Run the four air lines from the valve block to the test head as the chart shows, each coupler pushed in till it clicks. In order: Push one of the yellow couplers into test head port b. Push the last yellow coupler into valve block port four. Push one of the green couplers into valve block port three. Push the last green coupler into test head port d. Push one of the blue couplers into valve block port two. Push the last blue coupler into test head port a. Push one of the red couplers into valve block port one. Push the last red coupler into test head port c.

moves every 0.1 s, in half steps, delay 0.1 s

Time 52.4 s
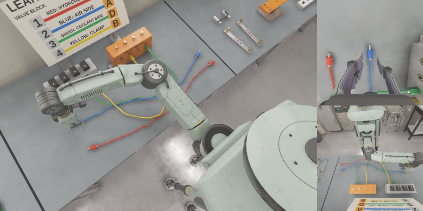C570 R423709303500600500452500588038e507660336

R500540500
R498534500
R498522500
hold
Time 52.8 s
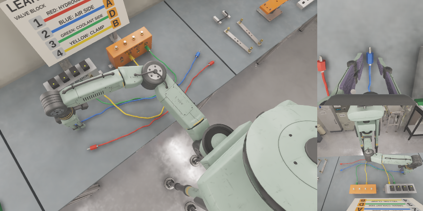C570 R423716303500600500451500587038e506664337

hold
R500500502500500500462
hold
R500500500
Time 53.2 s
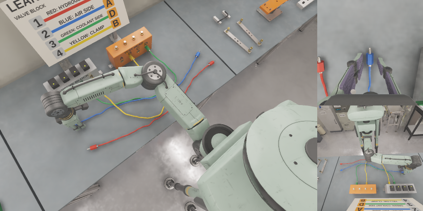C570 R423717303500600500451500587035e506665337

Re504492500
hold
hold
hold
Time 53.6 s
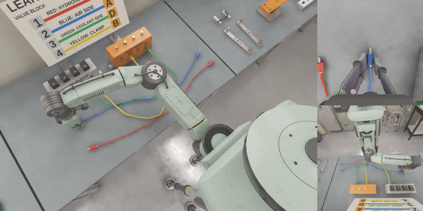C570 R423717303500600500451500587018e507664337

hold
R500498500
R500490502500502500500
R500476504500504500500
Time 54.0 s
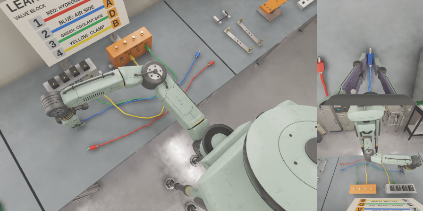C570 R423716303500600500451500587018e507664337

R502458514500510500500
R504446528502520500500
R505446542500528500500
R505452546500532500500e516472502
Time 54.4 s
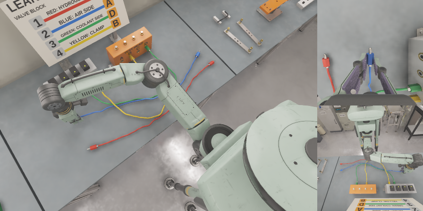C570 R424706309500600500464500593018e509659337

R505464540500528500500e514474502
R504476526502518500500
R502488512500508500500
R502496504
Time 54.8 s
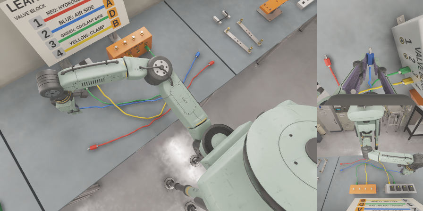C570 R424700315499600500478500598018e511655337

hold
R500500500
R500500500500502500500
R500500504500506500500
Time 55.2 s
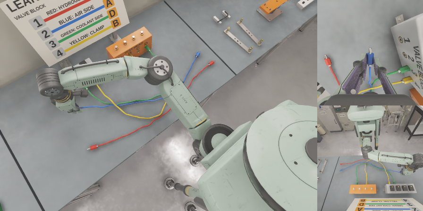C570 R425700315499600500479500598018e511655338

R502500508500510500500
R504500512500518500500
R504500516500526500500
R504500522500534500500
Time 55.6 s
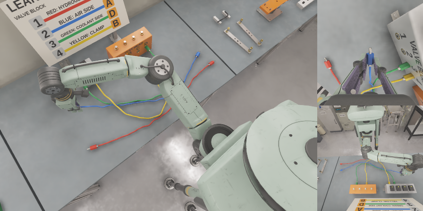C570 R425700317499600500492500600018e512655338

R504498524500538500500
R502498526500538500500e508490502
R502498526500540498500e508490500
R502498526502540500500e504490500
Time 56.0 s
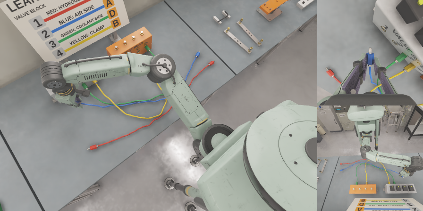C570 R426700323500600500521500598017e514654339

R502502524502538500500
R500504520500538500500
R498508514500538500500
R496512510500540500500
